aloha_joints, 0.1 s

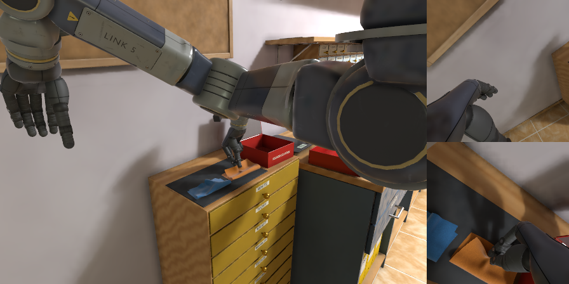R joints 14 57 -40 57 29 -94 24, 596 -164 28, -44 5 -90, 89 -9 -44, 0, tips 15 40 126, 25 48 125, 7 51 127, -10 42 57, -22 41 52. L joints -12 90 60 86 -51 -105 -59, 540 370 285, 0 0 -100, -100 0 0, 96, tips 15 12 123, 21 -106 124, 4 -106 125, -13 -107 122, -28 -104 102. Torso joints 597. Camera 52 466 404, 68 -65 -33, -70 -71 -4
[-0.212, 1.575, 1.046, 1.508, -0.898, -1.826, -1.036, 1.00, 0.015, 0.012, 0.123, 0.021, -0.106, 0.124, 0.004, -0.106, 0.125, -0.013, -0.107, 0.122, -0.028, -0.104, 0.102, 0.253, 0.999, -0.697, 0.995, 0.511, -1.644, 0.427, 0.00, 0.015, 0.040, 0.126, 0.025, 0.048, 0.125, 0.007, 0.051, 0.127, -0.010, 0.042, 0.057, -0.022, 0.041, 0.052, 0.597]

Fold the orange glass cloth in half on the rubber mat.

[-0.213, 1.576, 1.046, 1.510, -0.899, -1.828, -1.037, 1.00, 0.015, 0.012, 0.123, 0.021, -0.106, 0.124, 0.004, -0.106, 0.125, -0.013, -0.107, 0.122, -0.028, -0.104, 0.102, 0.226, 1.032, -0.688, 0.909, 0.527, -1.635, 0.407, 0.00, 0.016, 0.045, 0.124, 0.024, 0.051, 0.125, 0.006, 0.051, 0.124, -0.010, 0.041, 0.059, -0.021, 0.040, 0.054, 0.597]
